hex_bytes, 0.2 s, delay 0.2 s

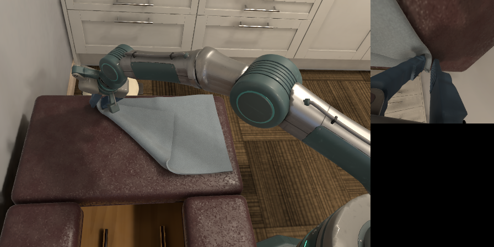R -195 761 651, -38 89 25, -92 -34 -19, 16. Camera 786, 9 79 61, 99 -11 0

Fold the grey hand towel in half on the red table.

7D68A37607A87E27C1BD3
